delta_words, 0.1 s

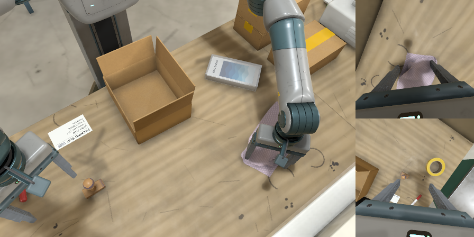R -269 566 136, 0 100 0, -58 0 -82, 101. L 267 794 295, 0 100 0, -97 0 26, 105. Camera 809, -1 88 48, 100 1 0

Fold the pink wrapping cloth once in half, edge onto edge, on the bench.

R right 0 L right 4 down 4 tipright 1 open 4
